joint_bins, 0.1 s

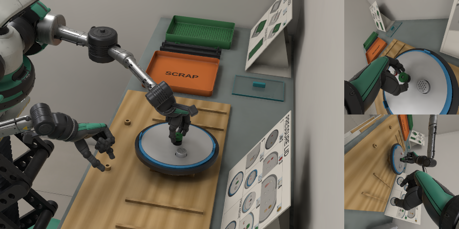R joints 100 98 -84 127 104 -46 -65, 460 -300 217, 63 -13 -76, 21 98 0, 24, tips 15 20 124, 15 74 126, 6 43 74, -10 40 66, -21 40 59. L joints 96 -9 -93 42 59 -106 116, 607 3 116, 0 0 -100, -35 -94 0, 34, tips 15 -22 124, 24 -72 125, 7 -72 125, -10 -41 65, -22 -40 58. Torso joints 256. Base. Camera 781 -1453 1149, -11 83 -55, 98 17 6

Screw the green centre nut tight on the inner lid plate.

128 128 128 128 128 128 128 64 128 128 128 128 128 128 128 128 128 128 128 128 128 128 128 128 127 129 126 128 128 128 92 128 128 128 128 128 128 128 128 128 128 128 128 129 129 129 128 128 128 128
